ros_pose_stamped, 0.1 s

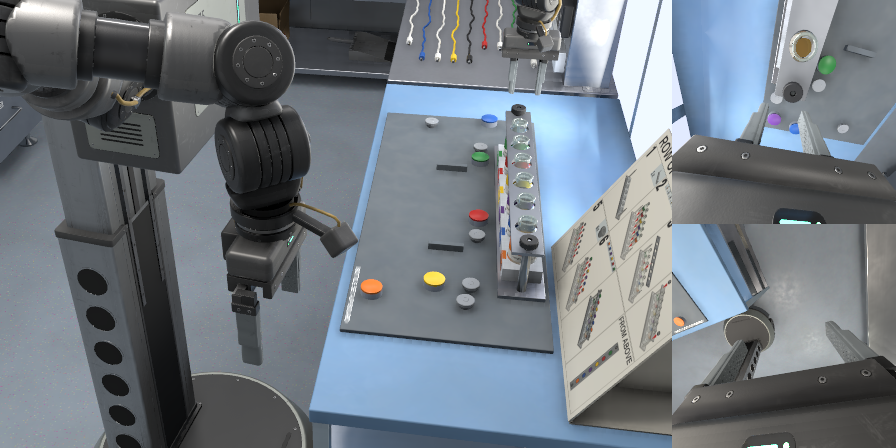R 394 -487 319, 0 0 -100, 0 -100 0, 110. L 585 499 157, 0 0 -100, -99 -13 0, 43. Base. Camera 651 -1112 915, -23 78 -58, 96 28 0
right_pose: {position: {x: 0.3939, y: -0.4874, z: 0.3186}, orientation: {x: -1.000, y: 0.000, z: 0.000, w: 0.000}}
right_gripper: {position: 0.1100}
left_pose: {position: {x: 0.5846, y: 0.4985, z: 0.1567}, orientation: {x: -0.751, y: 0.660, z: -0.001, w: 0.001}}
left_gripper: {position: 0.0426}
base: {forward: 0.0000, left: 0.0000, turn_left: 0.000}

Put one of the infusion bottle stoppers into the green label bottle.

right_pose: {position: {x: 0.3943, y: -0.4869, z: 0.3187}, orientation: {x: -1.000, y: 0.000, z: 0.000, w: 0.000}}
left_pose: {position: {x: 0.5901, y: 0.5217, z: 0.1394}, orientation: {x: -0.795, y: 0.607, z: -0.001, w: 0.001}}
